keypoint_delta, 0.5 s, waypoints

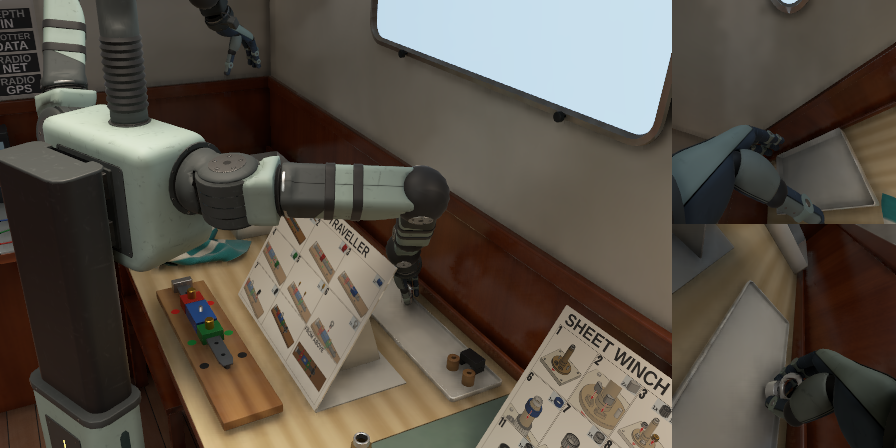R 178 812 1259, 21 98 -1, 4 0 100, 15, tips 12 27 103, 18 55 105, 3 53 104, -10 51 102. L -210 381 1563, 0 100 0, -60 0 -80, 81, tips 13 10 103, 18 -89 104, 3 -89 105, -11 -90 102. Base. Camera 1660, 1 45 89, 100 -3 0

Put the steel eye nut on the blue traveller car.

R513398499504499527494500496t502517494i499487496m500494498r500499500 L500500500 B500500500
